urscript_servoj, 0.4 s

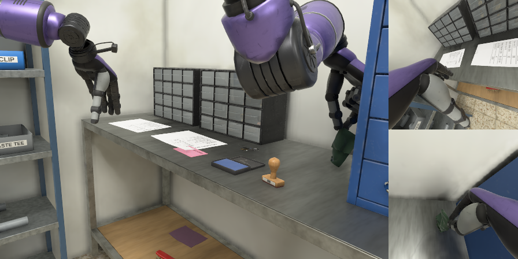R joints 17 26 21 85 -9 -93 55, 648 -876 1022, -2 10 -99, 13 -99 -10, 0, tips 27 72 215, 29 96 217, 12 78 110, -18 75 98, -39 73 89. L joints 63 13 -92 88 25 -75 85, 764 -25 1008, 0 0 -100, -100 0 0, 168, tips 26 19 216, 37 -182 218, 7 -183 219, -22 -184 213, -49 -181 180. Torso joints 794. Camera -349 -502 1207, 97 11 -22, 11 -99 1
servoj([0.2899, 0.4502, 0.3612, 1.4920, -0.1513, -1.6156, 0.9599]) # right
rq_move(255) # right
set_thumb([0.027, 0.072, 0.215]) # right
set_index([0.029, 0.096, 0.217]) # right
set_middle([0.012, 0.078, 0.110]) # right
set_ring([-0.018, 0.075, 0.098]) # right
set_little([-0.039, 0.073, 0.089]) # right
servoj([1.0912, 0.2349, -1.6023, 1.5281, 0.4400, -1.3045, 1.4835]) # left
rq_move(0) # left
set_thumb([0.026, 0.019, 0.216]) # left
set_index([0.037, -0.182, 0.218]) # left
set_middle([0.007, -0.183, 0.219]) # left
set_ring([-0.022, -0.184, 0.213]) # left
set_little([-0.049, -0.181, 0.180]) # left
set_torso([0.794])

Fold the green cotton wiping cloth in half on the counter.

servoj([0.2627, 0.4363, 0.3417, 1.5115, -0.1975, -1.5820, 0.9964]) # right
rq_move(254) # right
set_thumb([0.028, 0.086, 0.210]) # right
set_index([0.031, 0.082, 0.212]) # right
set_middle([0.012, 0.079, 0.110]) # right
set_ring([-0.018, 0.076, 0.097]) # right
set_little([-0.038, 0.073, 0.089]) # right
servoj([1.0915, 0.2352, -1.6021, 1.5282, 0.4412, -1.3049, 1.4826]) # left
